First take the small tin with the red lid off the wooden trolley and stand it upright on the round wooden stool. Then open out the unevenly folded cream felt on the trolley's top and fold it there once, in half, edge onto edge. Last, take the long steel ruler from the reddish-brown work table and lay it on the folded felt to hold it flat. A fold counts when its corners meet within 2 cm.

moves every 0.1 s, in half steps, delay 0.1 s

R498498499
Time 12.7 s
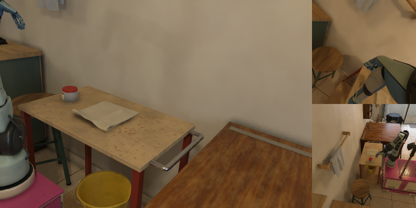C523 R340547542500600500556500583081t513490603i518589604m503590605r489590602l476588586e374507426

Rt500499500i500502500
Rt500493497i500508496m500505498r500502499
Rt499487493i500514492m500512493r500508496l500504497
Rt500483488i500519487m500517488r500515490l499510493
Rt499486489r500516489l498515486
Rt499491492i500510491m500511492l498513488
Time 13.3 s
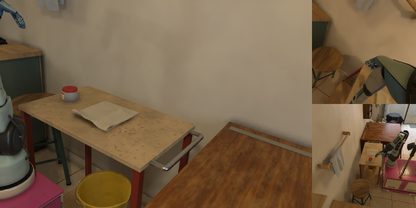C523 R340547542500600500556500583081t512478597i518601599m503600599r489597598l477590584e374507426

Rt501496496r500508494
Rt501498498i500502498
Rt501500500i500498501m500499501r500500499l500503497
R511506499500496500500t500502501i500497502m500498501r500498501
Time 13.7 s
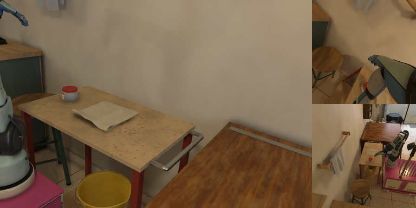C523 R340547542500600500556500583081t513469589i518610590m503611591r489610589l475602574e374507426

R528518498500488500500t500507505i500494504m500496502
R551532499500480500500t500503502i500498501m500498501
R571544500500472500500t500508506i500495503m500496502
R587552500500466500500t500497499i500502499m500501500
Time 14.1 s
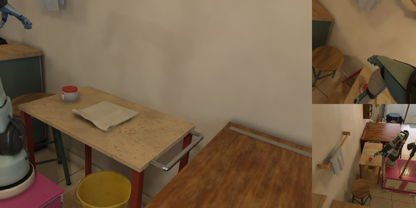C523 R346551542500600499549500587081t513473592i518605593m503608593r489608590l475604571e375508422

R592556500500464500500t500497498
R591556501501466498500m500502499
R591556501503466500500
R591558501500464500500
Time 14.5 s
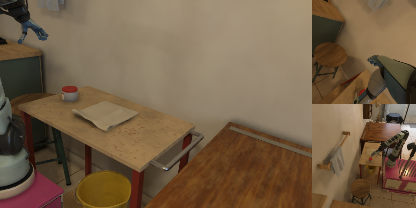C523 R366563543500600499524500597081t513472592i518607592m503608593r489608590l475604571e379509415

R589556500500464500500e549502505
R591556501500464500500
R591556501500464500500
R585562502501464498500
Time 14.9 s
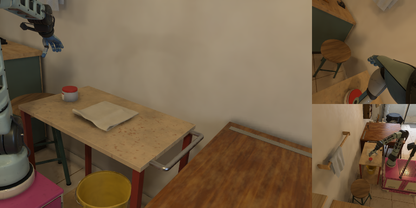C523 R386576543500600500497500600081t513471591i518607592m503608593r489608590l475604571e388510415

R577568500501464498500
R558570500500474497500
R538574498e525500535
R520566498e517498530
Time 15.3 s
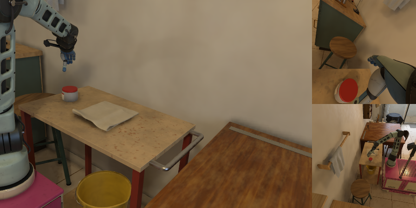C523 R402590543500600500473500596081t513471591i518607592m503608593r489608590l475604571e398510422

R507554498500500500500e508498525
R500534500
R498514499
hold
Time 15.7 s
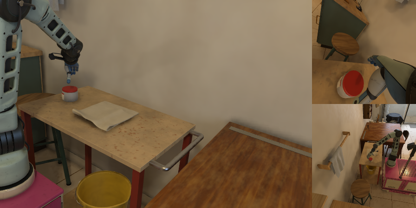C523 R405602543500600500472500596081t513471591i518607592m503608593r489608590l475604571e400509427

hold
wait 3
R496496499
hold
hold
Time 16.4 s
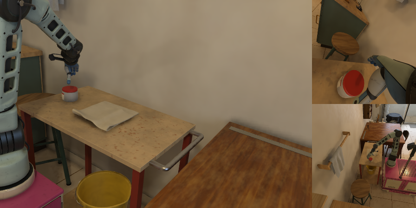C523 R404603543500600500472500596081t513471591i518607592m503608593r489608590l475604571e400509427

R498500499
R497512500
R496526499
R494538498
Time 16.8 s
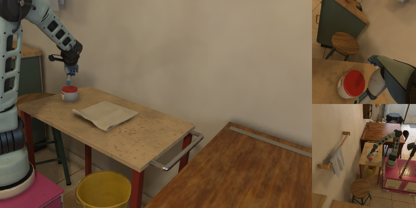C523 R404604543500600500472500596081t513471591i518607592m503608593r489608590l475604571e400509428

R493544496
R493546499
R493546499
R493538499
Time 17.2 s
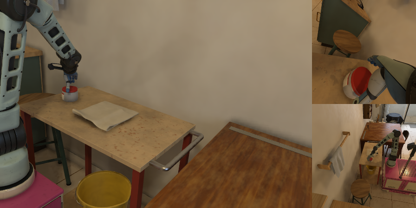C523 R403614543500600500472500596081t513471591i518607592m503608593r489608590l475604571e402509433

R494530498
R497516497
R498504499
hold
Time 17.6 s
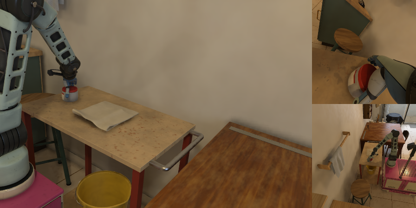C523 R402620543500600500472500596081t513471591i518607592m503608593r489608590l475604571e405510437

hold
Rt500504504i500495504m500495504r500496504l501497504
hold
Ri500494504m500495504r500495504l501496504
Ri500494504m500495504r500494504l501496504
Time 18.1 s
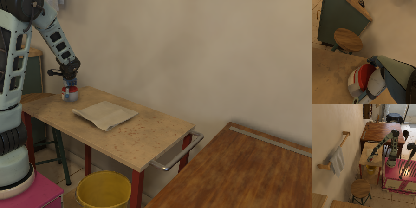C523 R402620543500600500472500596081t513474594i518603596m503604596r489605593l475601575e405510437

Rt500502501i500495504m500495504r500494504l501496504
Rt500502501i500496503m500495503r500495503l500497503
Rt500503502i500494503m500494503r500495503l500496504
Rt500504502i500493504m500494503r500495503l500495504
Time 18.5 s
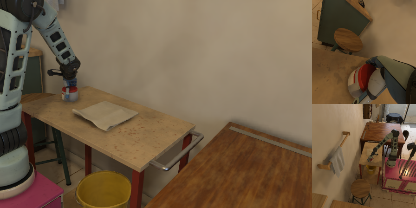C523 R402620543500600500472500596081t513477596i518598600m503598600r489598597l476597579e405510437

Rt500504502m500495503r500496503l500495504
Rt500504503i500495503m500495503r500496503l500496503
Rt500504502i500494502m500495502r500495503l500496503
Rt500504502i500499500m500495501r500494502l500494504
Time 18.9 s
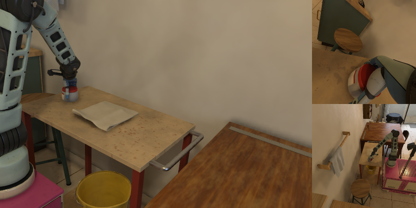C523 R402620543500600500472500596081t513481599i518592603m503593604r490594600l476592583e405510437

Rt500505502m500495501r500493501
Rt500504502m500495500l500496502
Rt500504502i500502499m500494500r500496500l501497502
Rt500503502m500495500r500496500
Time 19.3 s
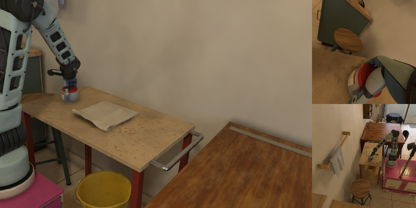C523 R402620543500600500472500596081t513487602i518590603m503585605r490586602l476585587e405510437

Rt500503502m500494501r500496500l500501500
Rt500503502i500501500m500499501r500496500l500501500
Rt500504501i500499500m500498500r500499500l500498501
Rt500516503i500492502m500495500
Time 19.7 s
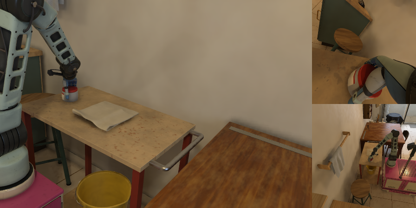C523 R402620543500600500472500596081t513488603i518592603m503583606r490582602l477585587e405510437

Rt500529504i500486503m500491500r500497500
Rt500532504i500486503m500488500r500495501
Ri499491502m501485499r501493501
Rt497521500m501484499r501492501l501498501
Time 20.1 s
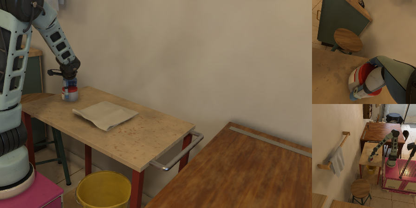C523 R402620543500600500472500596070t515502606i518583605m503585605r489584602l476583588e405510436

hold
Rm501485500
Rt497518500l501496502
R498492499
R498478499
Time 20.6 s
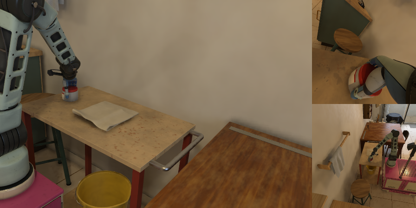C523 R402620543500600500472500596068t514503606i517582605m503584605r489583602l476583589e405510436

R498462499t496518500i500495501r501493501
R498454499
R499452502
R499456502
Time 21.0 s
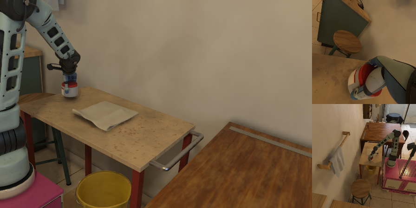C523 R402612543500600500472500596068t513502606i518581605m503583605r489582603l476582589e401509433

R498470499
R498484499t495518500l502498501
hold
hold
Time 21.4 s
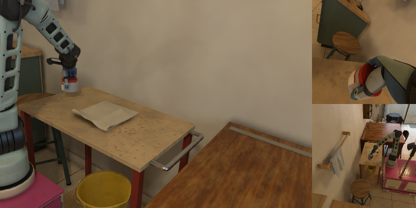C523 R402607543500600500472500596068t513501605i518581605m503583606r489582603l476582589e400509429

hold
R485496514
R468496531
R449496551501498498500
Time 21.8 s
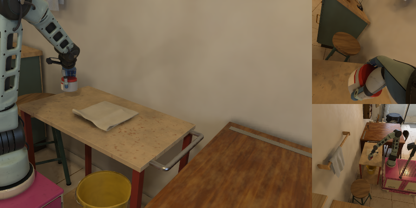C523 R400607545500600500472500596068t512501605i518580605m503582606r489582603l476582589e399509431

R437494565501496498500
R428494572500496500500
R425494575
R424492577501498498500
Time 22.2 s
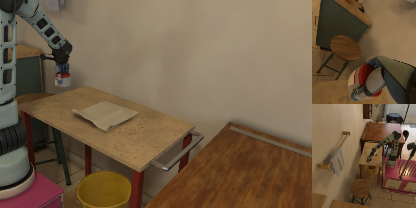C523 R389607557500600500470500595068t512501605i518580605m503582606r489582603l476582589e387507445

R425492575501496498500e373516578
R425494575e388522573
R424496577502498501500e405528569
R428496572502498501500i499497501l502497501e424530561
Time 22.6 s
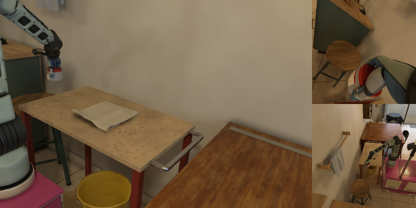C523 R371606577500600499468501595068t512501605i518580605m503582606r489582603l476582589e360510462

R426494574500496500500e431532559
R425494575e434536559
R425498575502498501500e438540557
R426506574502496501500e442542558
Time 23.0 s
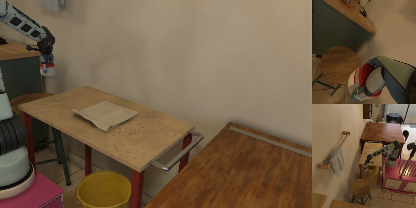C523 R355606594500600499466501594068t512501605i517582606m503582606r489582603l477581589e344517476

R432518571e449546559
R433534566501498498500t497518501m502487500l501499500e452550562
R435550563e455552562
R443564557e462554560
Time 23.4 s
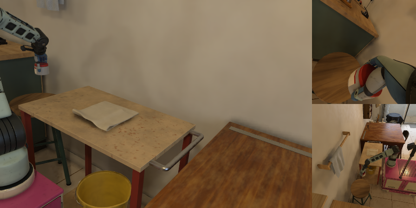C523 R342611608500600499464501593068t512501605i517582606m503582606r489582603l477581589e332527489

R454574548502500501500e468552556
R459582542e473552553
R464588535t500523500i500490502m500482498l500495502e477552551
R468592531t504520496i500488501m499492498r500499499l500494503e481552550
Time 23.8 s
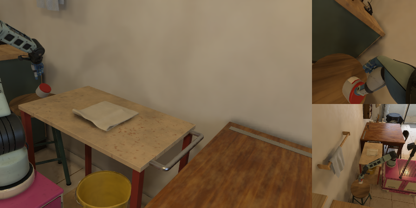C523 R330629620500600499464501593046t509515606i517578606m505571606r490576603l477580589e325539502

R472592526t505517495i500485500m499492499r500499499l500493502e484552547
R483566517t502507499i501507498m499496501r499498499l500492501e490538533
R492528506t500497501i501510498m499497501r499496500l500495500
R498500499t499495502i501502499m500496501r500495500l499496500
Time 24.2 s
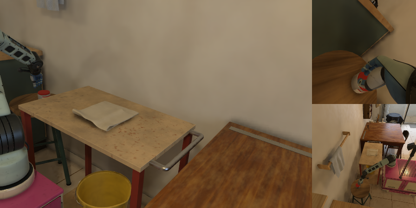C523 R325646626500600499464501593022t513531603i517570607m504562605r490574602l477570592e321550512

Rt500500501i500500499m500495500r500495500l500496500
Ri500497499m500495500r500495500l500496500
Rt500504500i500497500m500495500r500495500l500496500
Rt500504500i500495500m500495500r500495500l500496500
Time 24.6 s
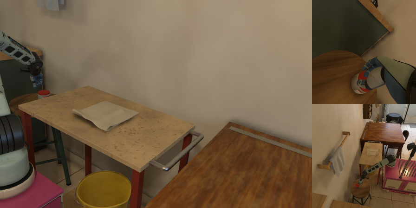C523 R325646626500600500464500593022t513530605i518572605m503557605r489568602l477565592e321550512

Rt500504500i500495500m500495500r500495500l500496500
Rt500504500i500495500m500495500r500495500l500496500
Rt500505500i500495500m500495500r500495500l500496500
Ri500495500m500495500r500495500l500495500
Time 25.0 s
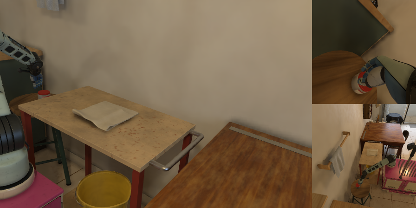C523 R325646626500600500464500593011t513534605i518565605m503551605r490562602l477561592e321550512

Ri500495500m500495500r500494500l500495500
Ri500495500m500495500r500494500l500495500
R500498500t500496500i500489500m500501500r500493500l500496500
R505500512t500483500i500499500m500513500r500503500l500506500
